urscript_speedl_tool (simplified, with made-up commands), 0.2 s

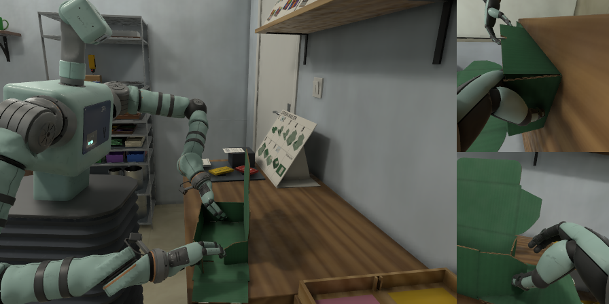R -38 421 620, 48 58 66, 83 -54 -13, 49, tips 13 8 105, 18 69 106, 4 70 105. L -10 453 889, 65 76 -1, -8 9 99, 5, tips 12 -32 104, 18 -49 105, 4 -51 105. Camera 1276, 0 27 96, 100 -2 0

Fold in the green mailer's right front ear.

right: speedl(in_tool([0.031, 0.052, 0.057, -0.13, -0.06, -0.28]), a=5)
right: rq_move(103)
right: set_thumb([0.000, 0.000, 0.000])
right: set_index([0.000, 0.000, 0.000])
right: set_middle([0.000, 0.000, 0.000])
left: speedl(in_tool([0.000, 0.000, 0.000, 0.00, 0.00, 0.00]), a=5)
left: rq_move(255)
left: set_thumb([0.000, 0.000, 0.000])
left: set_index([0.000, 0.000, 0.000])
left: set_middle([0.000, 0.000, 0.000])
